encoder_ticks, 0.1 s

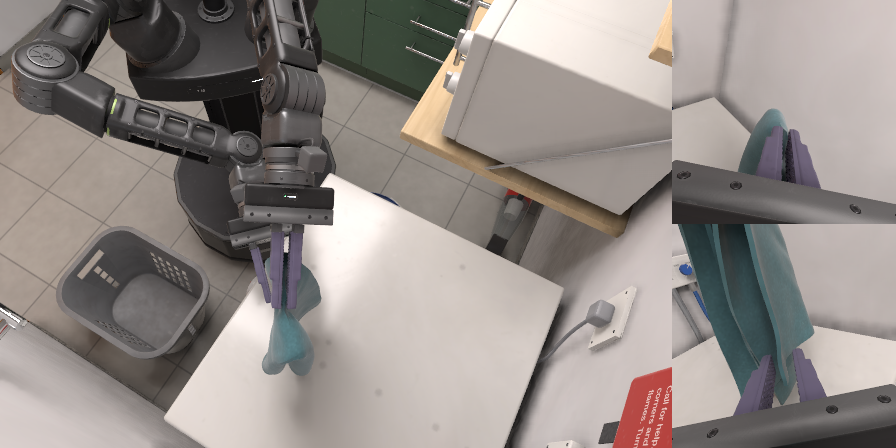R joints 18 66 49 101 22 -65 108, 736 -10 970, 96 1 -29, 1 -100 0, 24. L joints -45 52 -51 62 51 23 154, 821 -1 1190, 85 -28 -44, -22 -96 18, 7. Torso joints 549. Camera 1028 4 1810, -42 13 -90, 27 96 1
2251,2797,2603,3198,2297,1309,3280,24,1533,2635,1464,2751,2632,2315,3801,7,549

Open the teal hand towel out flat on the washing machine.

2251,2797,2603,3197,2298,1310,3279,0,1533,2635,1464,2751,2632,2315,3801,6,549
